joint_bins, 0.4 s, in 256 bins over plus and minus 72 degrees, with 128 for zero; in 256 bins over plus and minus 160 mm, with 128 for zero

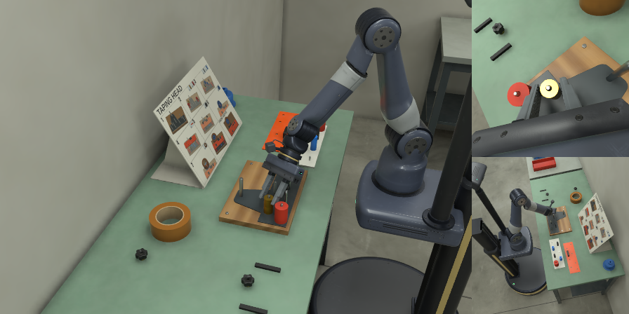R joints -23 29 115 82 27 65, 419 262 74, 27 60 -76, 91 -41 0, 34. Torso joints 502. Base. Camera 167 1325 997, 26 -77 -58, -95 -31 -1

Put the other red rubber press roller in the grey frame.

138 111 131 102 131 158 79 128 128 128 128
